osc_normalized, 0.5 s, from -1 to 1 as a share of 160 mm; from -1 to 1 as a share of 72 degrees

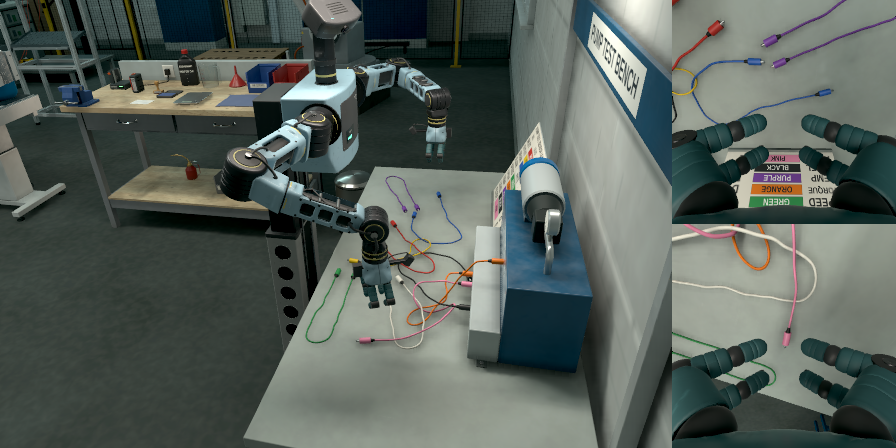R 277 -468 117, 0 1 -100, 42 -91 -1, 28, tips 19 -22 109, 19 23 109, -19 23 109, -19 -23 109. L 351 237 185, 0 0 -100, 1 100 0, 29, tips 19 23 109, 19 -23 110, -19 -23 110, -19 23 110. Base. Camera 482 -1443 917, -25 83 -50, 97 25 -6

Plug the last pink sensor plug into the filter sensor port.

[0.003, -0.020, -0.033, 0.001, -0.003, -0.026, 0.48, 0.000, 0.000, 0.000, 0.000, 0.000, 0.000, 0.000, 0.000, 0.000, 0.000, 0.000, 0.000, 0.000, 0.000, 0.000, 0.000, 0.000, 0.000, 0.47, 0.000, 0.000, 0.000, 0.000, 0.000, 0.000, 0.000, 0.000, 0.000, 0.000, 0.000, 0.000, 0.000, 0.000, 0.000]
